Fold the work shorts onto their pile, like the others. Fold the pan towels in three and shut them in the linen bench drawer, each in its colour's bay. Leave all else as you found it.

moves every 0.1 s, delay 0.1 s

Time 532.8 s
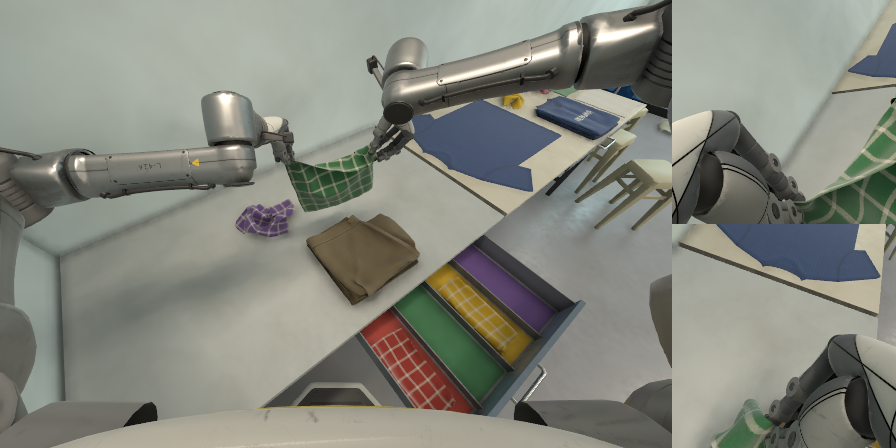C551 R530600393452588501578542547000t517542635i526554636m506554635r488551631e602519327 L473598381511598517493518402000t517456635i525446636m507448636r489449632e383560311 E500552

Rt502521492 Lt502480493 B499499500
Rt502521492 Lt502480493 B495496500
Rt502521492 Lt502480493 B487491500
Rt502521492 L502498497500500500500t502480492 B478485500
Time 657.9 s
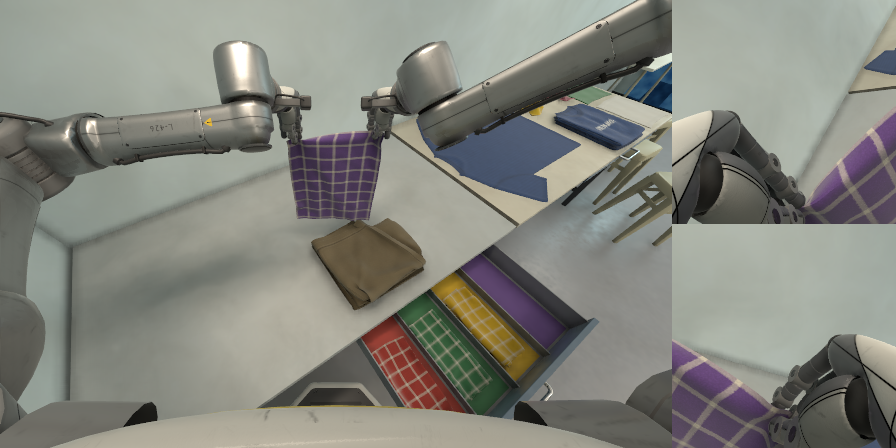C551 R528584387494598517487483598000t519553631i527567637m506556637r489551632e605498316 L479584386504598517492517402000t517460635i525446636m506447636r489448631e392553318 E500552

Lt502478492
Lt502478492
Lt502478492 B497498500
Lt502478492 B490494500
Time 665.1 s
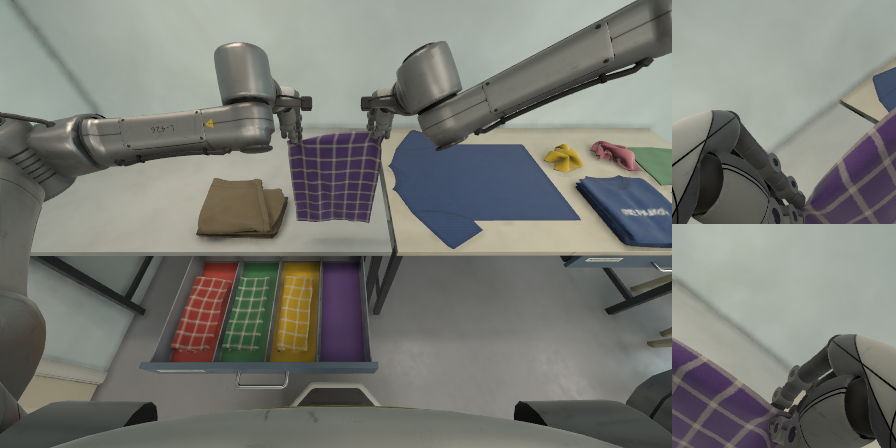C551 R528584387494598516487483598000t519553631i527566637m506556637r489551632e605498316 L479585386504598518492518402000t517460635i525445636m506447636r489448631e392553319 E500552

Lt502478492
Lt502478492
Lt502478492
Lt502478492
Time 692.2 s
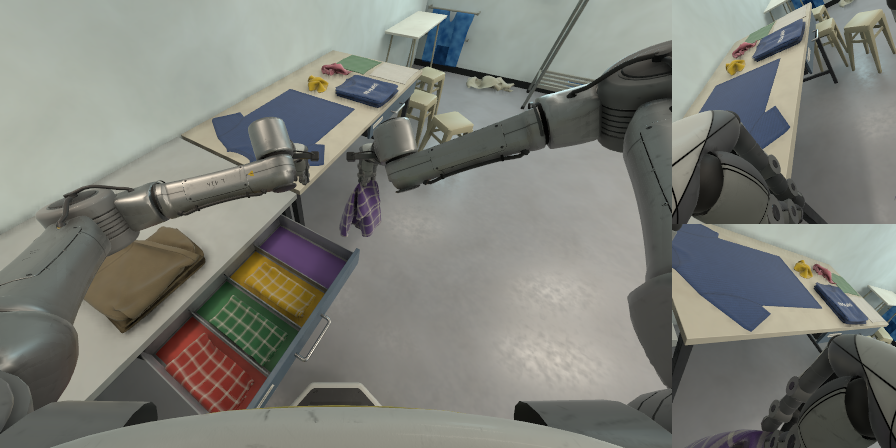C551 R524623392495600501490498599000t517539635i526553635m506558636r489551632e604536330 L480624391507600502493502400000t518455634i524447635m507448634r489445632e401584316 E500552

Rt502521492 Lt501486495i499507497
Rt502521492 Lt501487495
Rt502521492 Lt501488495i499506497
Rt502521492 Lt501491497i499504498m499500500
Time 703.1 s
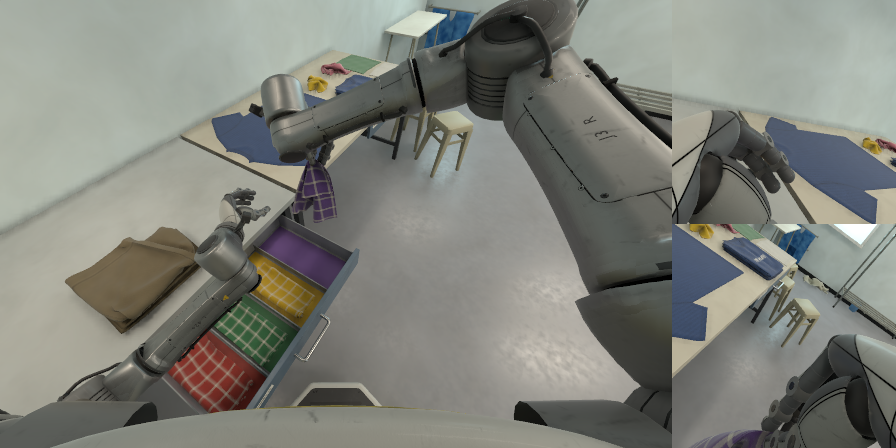C551 R489605392496600504553498585000t517540635i526553635m506558636r489551632e557529337 L450630373544551574579517441046t514480634i525418635m506417635r489417631e403635249 E500552

R490497500501506500500t502521492 L516508500504494493500
R492497499500505500500t502521492 L515507501503495494500
R495497499500504500500t502521492 L513505500503496496500
R497499499t502521492 L510503500502497497500
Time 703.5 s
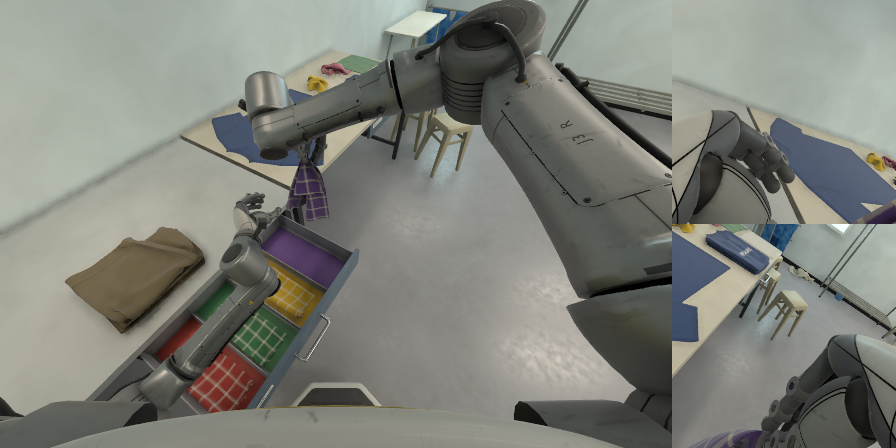C551 R484604392497600505561498579000t517540635i526553635m506558636r489551632e550530337 L456633374542542581585512449046t514480634i525418635m506417635r489417631e416640247 E500552

R499499500501501500500t502521492 L506501499501498498500
Rt502521492
Rt502521492
R501499498t502521492
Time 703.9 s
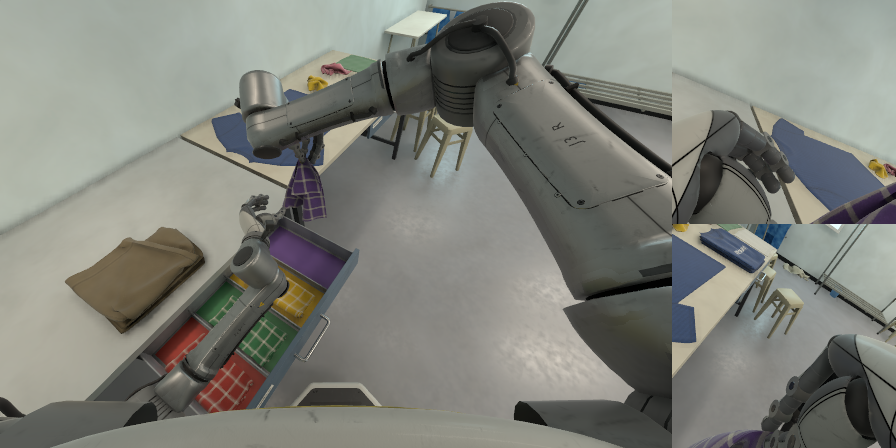C551 R483604392497600505563498578000t517540635i526553635m506558636r489551632e548530337 L458634375541539583587511452046t514480634i525418635m506417635r489417631e421642247 E500552

Rt502521492
Rt502521492
Rt502521492
Rt502521492
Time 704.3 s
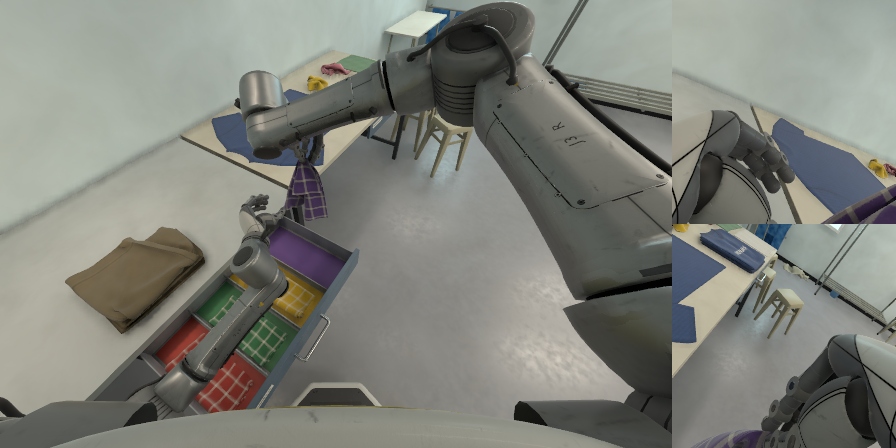C551 R483604392497600505563498578000t517540635i526553635m506558636r489551632e548530337 L458634375541539583587511452046t514480634i525418635m506417635r489417631e421642247 E500552

Rt502521492
Rt502521492
Rt502521492
Rt502521492
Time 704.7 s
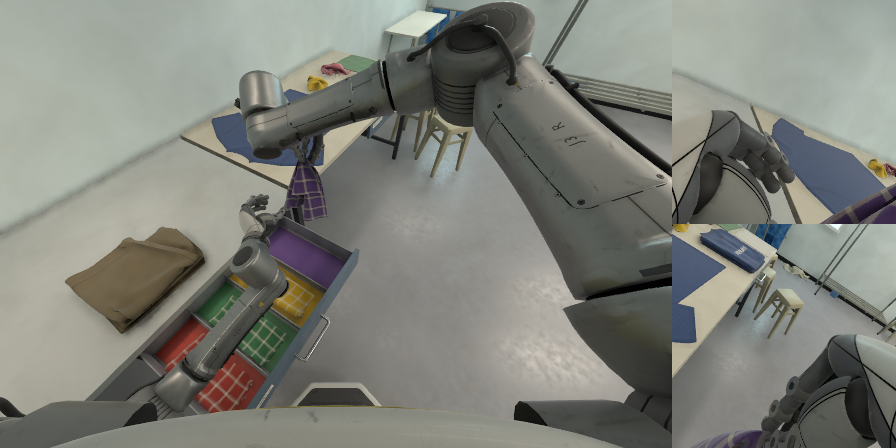C551 R483604392497600505563498578000t517540635i526553635m506558636r489551632e548530337 L458634375541539583587511452046t514480634i525418635m506417635r489417631e421642247 E500552

Rt502521492
Rt502521492
Rt502521492
Rt502521492
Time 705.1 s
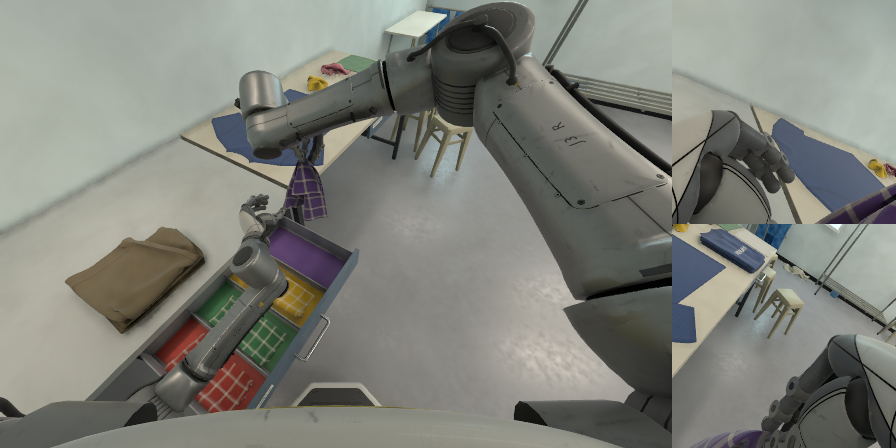C551 R483604392497600505563498578000t517540635i526553635m506558636r489551632e548530337 L458634375541539583587511452046t514480634i525418635m506417635r489417631e421642247 E500552

Rt502521492
Rt502521492
Rt502521492
Rt502521492
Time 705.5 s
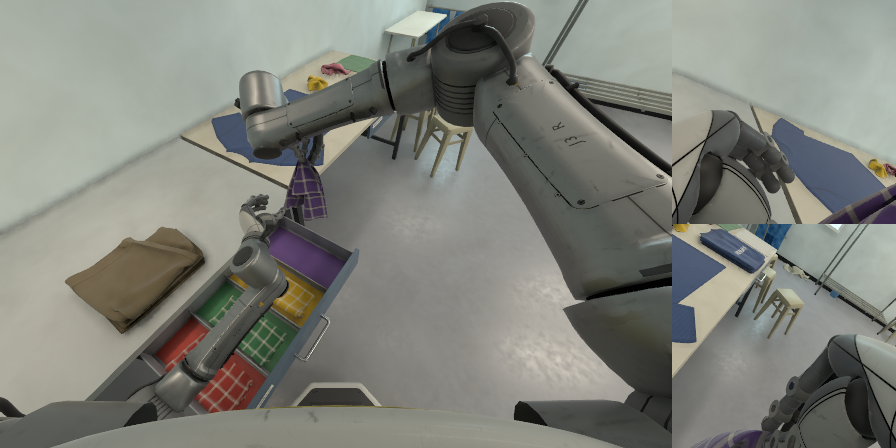C551 R483604392497600505563498578000t517539635i526553635m506558636r489551632e548530337 L458634375541539583587511452046t514480634i525418635m506417635r489417631e421642247 E500552

Rt502521492
Rt502521492
Rt502521492
Rt502521492
Rt502521492
Rt502521492
Rt502521492
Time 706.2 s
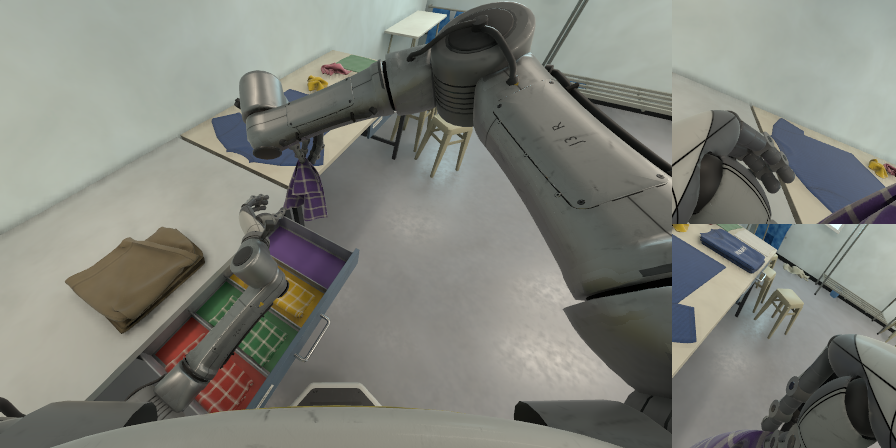C551 R483604392497600505563498578000t517539635i526553635m506558636r489551632e548530337 L458634375541539583587511452046t514480634i525418635m506417635r489417631e421642247 E500552

Rt502521492
Rt502521492
Rt502521492
Rt502521492
Rt502521492
Rt502521492
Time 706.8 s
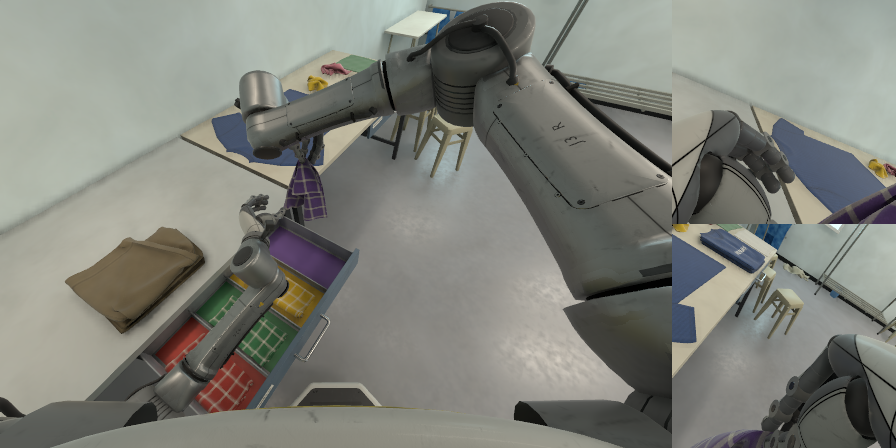C551 R483604392497600505563498578000t517539635i526553635m506558636r489551632e548530337 L458634375541539583587511452046t514480634i525418635m506417635r489417631e421642247 E500552

Rt502521492
Rt502521492
Rt502521492
Rt502521492
Rt502521492
Rt502521492
Rt502521492
Rt502521492
Rt502521492
Rt502521492
Rt502521492 L501500500
Rt502521492 L502500501501499500500
Rt502521492 L504501502501498501500
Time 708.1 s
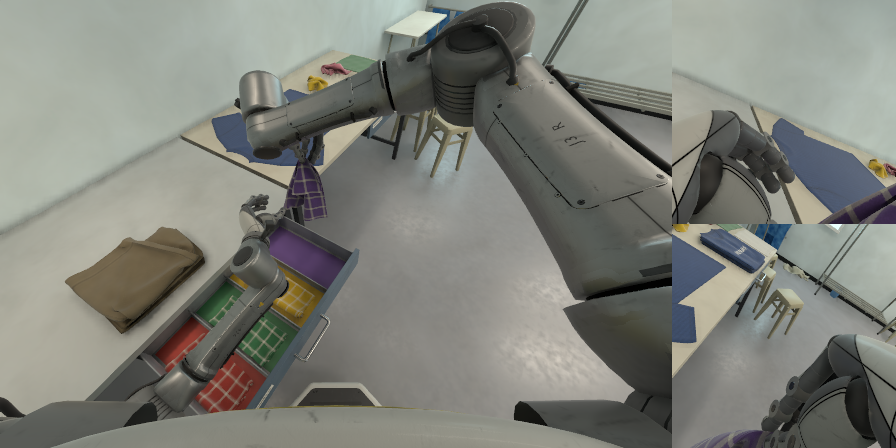C551 R483604392497600505563498578000t517539635i526553635m506558636r489551632e548530337 L458634375541539583587511452046t514480634i525418635m506417635r489417631e421642247 E500552

Rt502521492 L505502504501497501500
Rt502521492 L506504506501496501500
Rt502521492 L507505507502495502500
Rt502521492 L508506507502495502500
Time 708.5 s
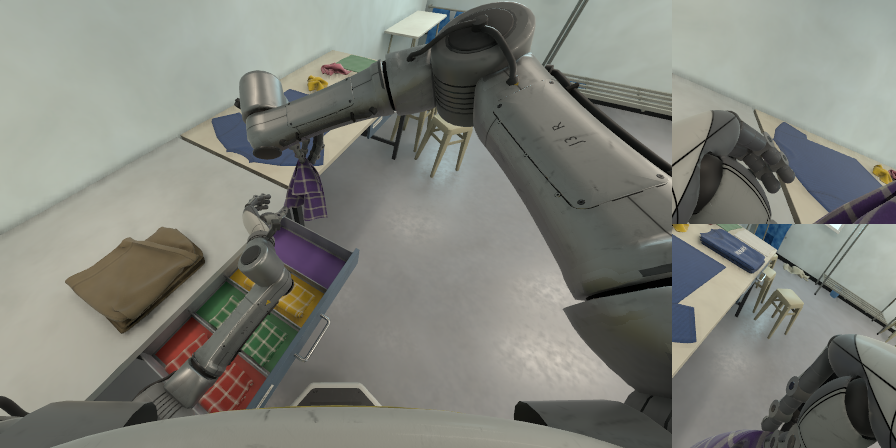C551 R483604392497600505563498578000t517539635i526553635m506558636r489551632e548530337 L460636377537538585589512456046t514480634i525418635m506417635r489417631e425643248 E500552

Rt502521492 L508506507501495502500
Rt502521492 L507505508501495501500
Rt502521492 L506504509502496501500
Rt502521492 L506504508e506499513
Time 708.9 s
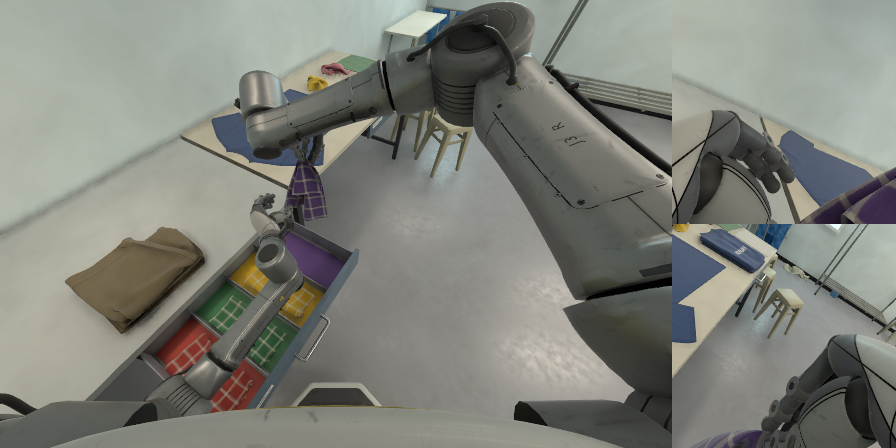C551 R483604392497600505563498578000t517539635i526553635m506558636r489551632e548530337 L462639382528537589592516464046t514480634i525418635m506417635r489417631e433644253 E500552

Rt502521492 L505504508500499501500e503498512
Rt502521492 L504504508e503498512
Rt502521492 L504504509
Rt502521492 L504503509
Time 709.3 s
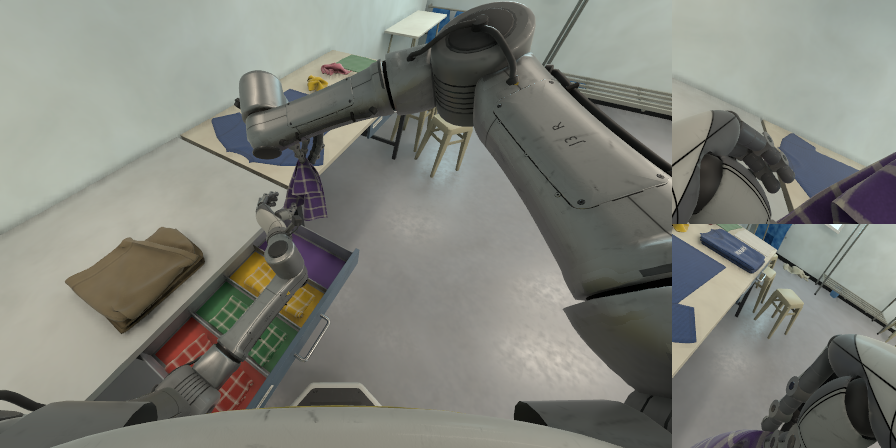C551 R483604392497600505563498578000t517539635i526553635m506558636r489551632e548530337 L464641385527537589592517466046t514480634i525418635m506417635r489417631e434643256 E500552

Rt502521492 L504503508
Rt502521492 L504503506
Rt502521492 L503502504
Rt502521492 L502500502
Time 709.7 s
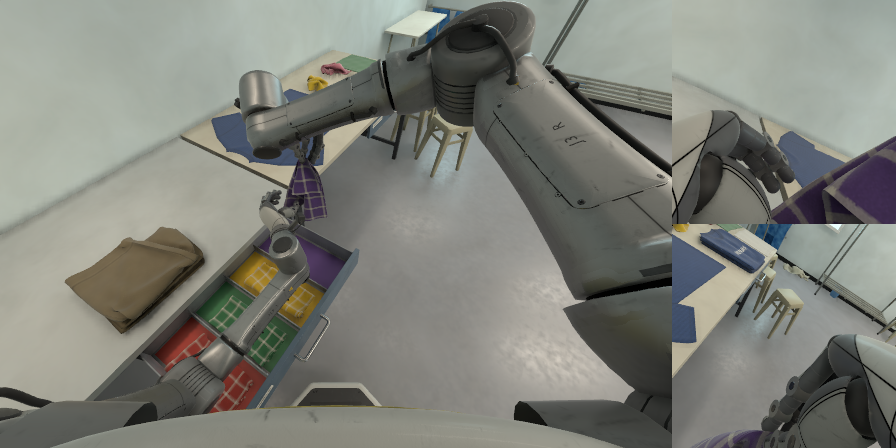C551 R483604392497600505563498578000t517539635i526553635m506558636r489551632e548530336 L465643389527537589592517466046t514480634i525418635m506417635r489417631e435642259 E500552

Rt502521492
Rt502521492
Rt502521492
Rt502521492
Rt502521492
Rt502521492 L501499499
Rt502521492
Rt502521492
Rt502521492
Rt502521492
Rt502521492
Rt502521492
Rt502521492
Rt502521492
Rt502521492
Rt502521492
Rt502521492
Rt502521492
Rt502521492
Rt502521492
Rt502521492
Rt502521492
Rt502521492
Rt502521492
Rt502521492
Rt502521492
Rt502521492
Rt502521492
Rt502521492
Rt502521492
Rt502521492
Rt502521492
Rt502521492
Rt502521492
Rt502521492
Rt502521492
Rt502521492
Rt502521492
Rt502521492
Rt502521492
Rt502521492
Rt502521492
Rt502521492 Lt500499500i500501500m500501500r500501500
Rt502521492 Lt501495500i500504500m500505500r500505500
Rt502521492 Li500505500
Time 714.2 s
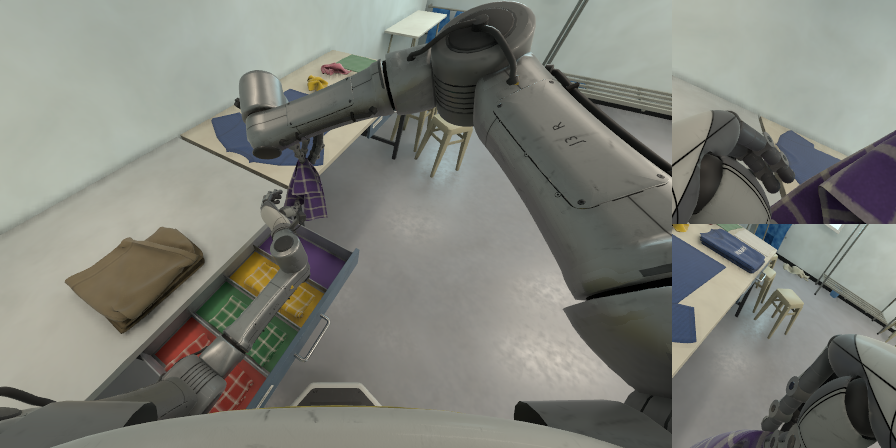C551 R483604392497600505563498578000t517539635i526553635m506558636r489551632e548530337 L465643390527537589592517465045t514480634i525418635m506418635r489418631e436642260 E500552

Rt502521492 Lt501496500i500505500m500505500r500505500
Rt502521492 Lt500497500i500505500m500505500r500505500
Rt502521492 Lt500497500i500505500m500505500r500505500
Rt502521492 Lt500497500i500505500m500505500r500505500
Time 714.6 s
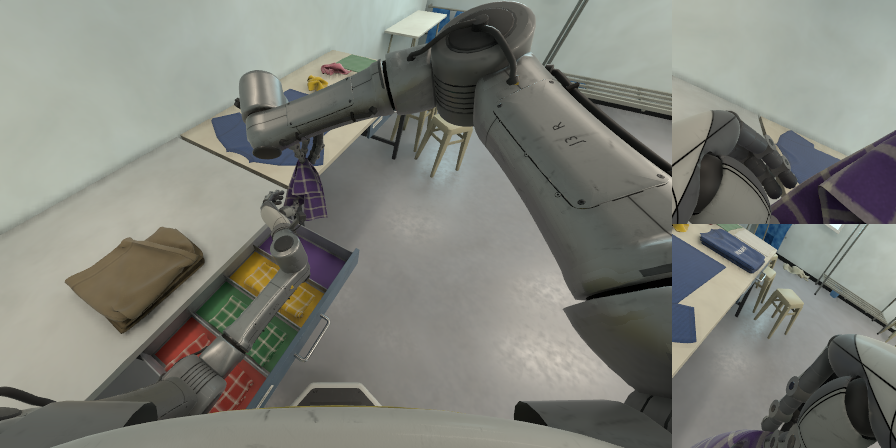C551 R483604392497600505563498578000t517540635i526553635m506558636r489551632e548530337 L465643390527537589592517465033t514475634i525425635m506425635r489425631e436642260 E500552

Rt502521492 Lt500497500i500505500m500505500r500505500
Rt502521492 Lt501497500i500505500m500505500r500505500
Rt502521492 Lt501497500i500505500m500505500r500505500
Rt502521492 Lt501496500i500505500m500505500r500505500
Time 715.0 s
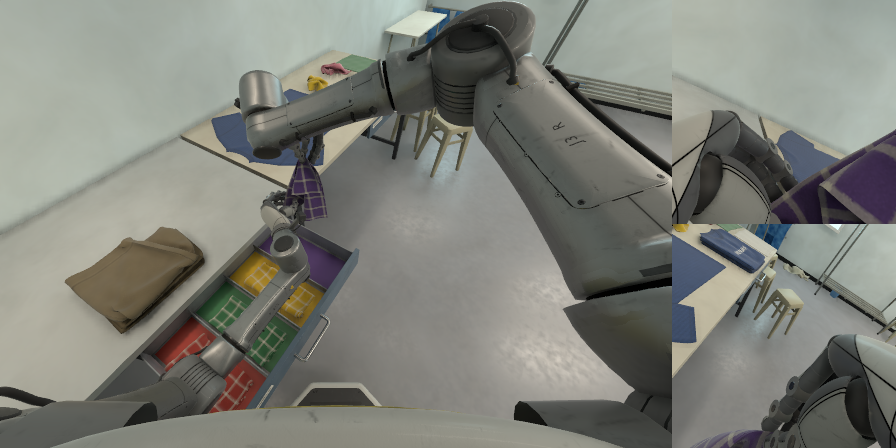C551 R483604392497600505563498578000t517540635i526553635m506558636r489551632e548530337 L465643390527537589592517465022t515471634i525432635m506432635r489432631e436642260 E500552

Rt502521492 Li500505500m500505500r500505500
Rt502521492 Lt501496500i500505500m500505500r500505500
Rt502521492 Lt501496500i500505500m500505500r500505500
Rt502521492 Li500505500m500505500r500506500
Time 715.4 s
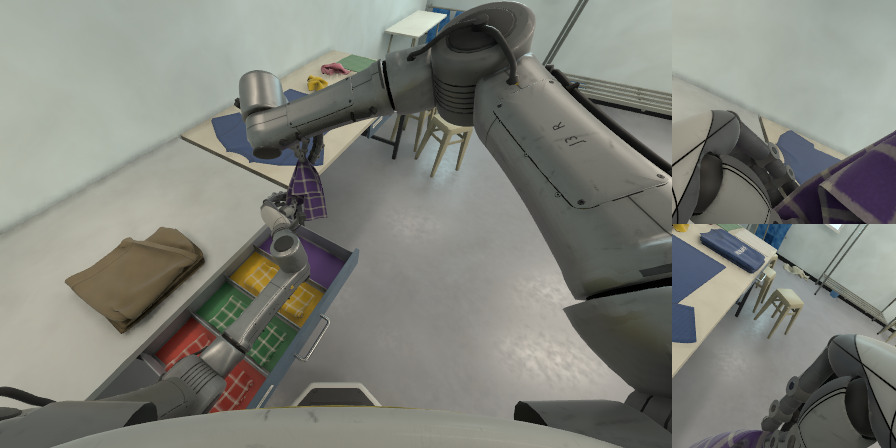C551 R483604392497600505563498578000t517539635i526553635m506558636r489551632e548530337 L465643390527537589592517465013t516467634i525438636m506438636r489437632e436642260 E500552

Rt502521492 Lt501496501i500506500m500505500r500506500
Rt502521492 Li500506500m500505500r500506500
Rt502521492 Lt501495500i500506499m500506499r500506500
Rt502521492 Lt501494500i500506499m500506500r500505500
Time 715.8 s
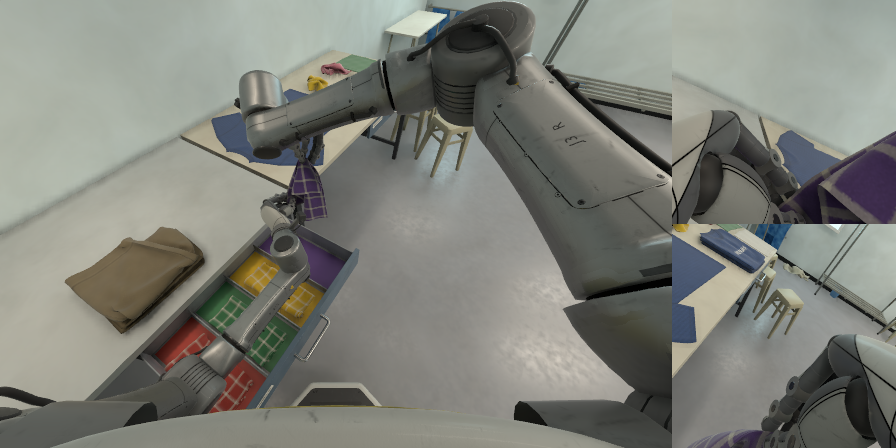C551 R483604392497600505563498578000t517539635i526553635m506558636r489551632e548530337 L465643390527537589592517465001t516462635i525445636m506445636r489446632e436642260 E500552

Rt502521492 Lt501494500
Rt502521492 Lt501493500
Rt502521492 Lt501494499i499501500
Rt502521492 Lt502486496i497506498m500505497
